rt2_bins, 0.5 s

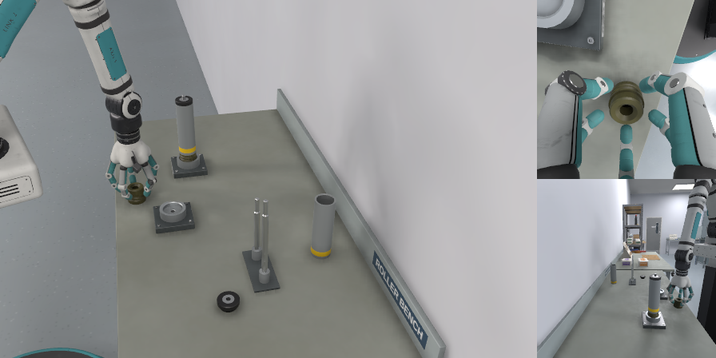R 422 140 44, 0 0 -100, -44 90 0, 64, tips 0 -40 146, 38 -12 146, 23 32 147, -24 32 147, -38 -12 146. Base. Camera 60 -1098 883, 45 71 -54, 85 -53 2

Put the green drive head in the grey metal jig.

0 129 128 119 128 128 128 154 128 129 128 127 128 128 127 127 128 129 127 128 129 128 128 128 128 128
